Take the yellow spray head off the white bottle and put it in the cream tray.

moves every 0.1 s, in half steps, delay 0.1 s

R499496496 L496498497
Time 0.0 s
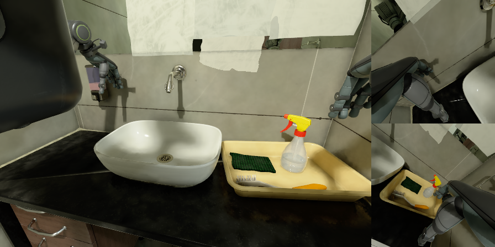C521 R584531325500600500524500597114t518487647i525624648m505625649r485625645l467623622e606439227 L415531445500600500475500403114t518513647i525376648m505376649r485375645l467377622e372531365

hold
Ri501500500r500488501l500497501
Ri502500500m502500500r500451492l502474508
Ri503500500r502430465l507437495
Rm502500500r503441437l509429462
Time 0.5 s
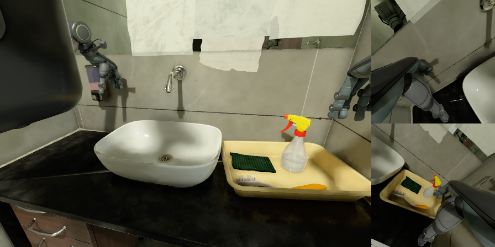C521 R585531325500600500524500597114t518487647i527624649m506625649r485590642l468606629e606440226 L415530445500600500475500403114t518513647i525376648m505376649r485375645l467377622e372531365

Rr503473445l506454446
Rm501500500l501487457
Rl500500484
Ri500499500r500500498l500501493
R502496502500502498500t500503501i500494501m500496500l501501496
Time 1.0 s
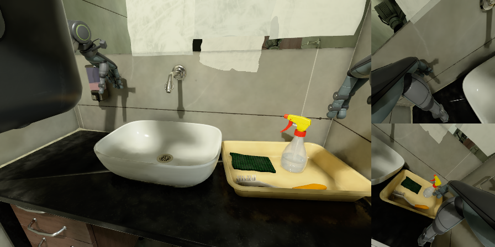C521 R585531325500600500524500597114t518487647i528624648m507625649r488547580l474545575e606440226 L415530445500600500475500403114t518513647i525376648m505376649r485375645l467377622e372531365

R504498513500506498500t500507501i500491501m500493500
R507500523500508500500t500510501i500489500m500490500
R508502529500510500500t500511500i500490500m500490500
R508502538500510500500t500510500i500490500m500489500
R511504550500514500500t500510500i500490500m500489500 L498500500
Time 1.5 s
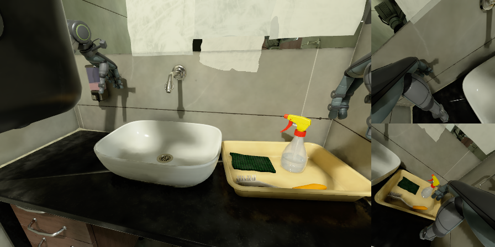C521 R586531329500600500529500596094t518499648i528609649m507613649r488547579l475546571e607457224 L415530445500600500475500403114t518513647i525376648m505376649r485375645l467377622e372531365

R515506561500516500500t500511500i500489500m500489500
R519508572500520500500t500511500i500489500m500489500
R525510585500522498500t500510500i500490500m500489500
R530512598500526498500t500510500i500495500m500495500
R532514608500530498500t500503500i500497500m500495500
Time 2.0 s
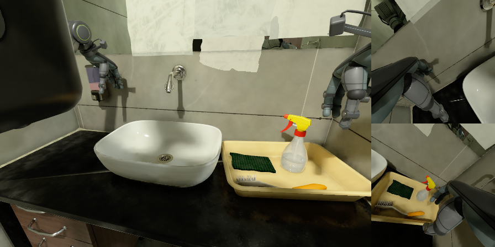C521 R591533344500600500541500591061t518515648i528592649m507595649r488547579l475546571e604490235 L415531445500600500476500403114t518513647i525376648m505376649r485375645l467377622e373531365

R533514616500532498500t500502500m500496500
R534514621500534498500i500498500m500499500
R534516623500534498500t500512499i500493499m500495499r500501498l500501498
R538516623501534496500t500501500i501500500m500499500r500501500l501500500
R540518621501534496500t499500500i500502500l500500501
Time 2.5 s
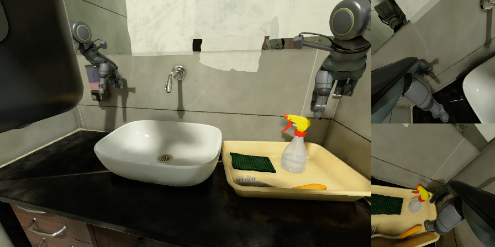C521 R598536366499600500559501581051t518521648i528589649m507591649r488548578l475546570e592517267 L415531445500600500476500403114t518513647i525376648m505376649r485375645l467377622e373531365

R538516611501532496500t500496500r500500501
R532514596503528496500
R523508564503520496500
R513504532
hold
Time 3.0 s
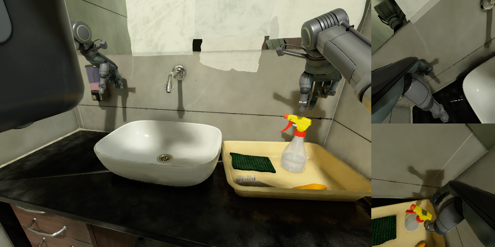C521 R605540390498600499575502566052t518521648i528591649m507590649r488548579l474547571e580522293 L415531445500600500476500403114t518513647i525376648m505376649r485375645l467377622e373531365

hold
R500496498
hold
hold
hold
